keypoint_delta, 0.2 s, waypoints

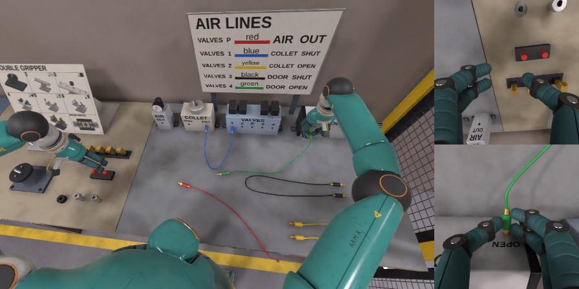R 300 670 450, -1 100 8, -100 -1 4, 7, tips 0 -13 145, 12 13 147, -12 11 147. L -457 576 303, 2 100 8, -96 0 29, 40, tips 0 29 145, 12 -28 147, -12 -28 146. Base. Camera 732, -7 85 53, 100 8 0

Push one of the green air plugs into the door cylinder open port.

R500500501493500502507500501t500506498i500495498m500496498 L500500500504500500496500502t500500500i500499500m500500500 B500500500
